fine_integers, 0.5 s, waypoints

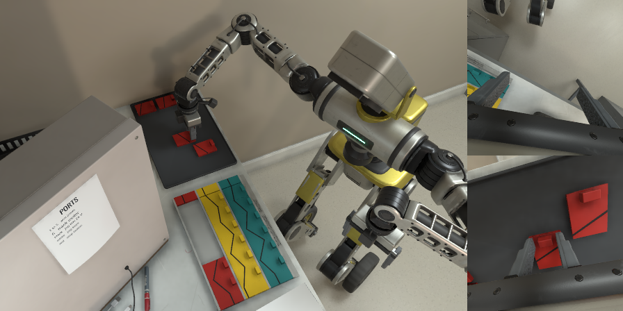R 302 -500 29, 1 0 -100, 33 94 0, 35. L 309 209 197, 0 0 -100, 0 100 0, 110. Base. Camera 872 309 1176, -42 -44 -80, -72 69 1
30163,-50041,2893,5319,30876,30,3500,30931,20866,19680,-7,31398,-7,11000,0,0,0

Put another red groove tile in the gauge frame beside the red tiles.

30270,-49936,3843,5315,30872,31,0,30932,20862,19678,-6,31399,-6,11000,-1,0,-2
